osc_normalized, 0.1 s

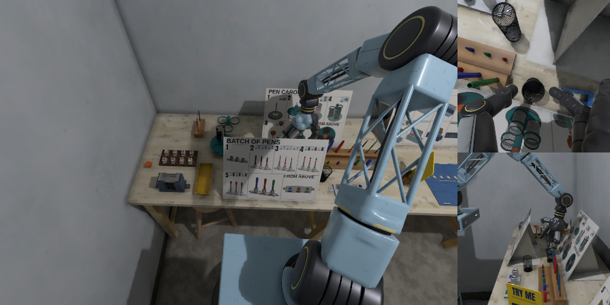R 674 -105 96, -29 -8 -95, -26 97 0, 61, tips 0 -44 176, 30 123 158, 0 41 178, -30 123 158. Camera 13 208 897, 59 4 -81, 7 -100 0

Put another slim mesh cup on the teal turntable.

[0.000, -0.001, -0.020, 0.000, 0.000, 0.000, 0.33, 0.000, 0.019, 0.000, 0.000, 0.000, 0.000, 0.000, -0.019, 0.000, 0.000, 0.000, 0.000]
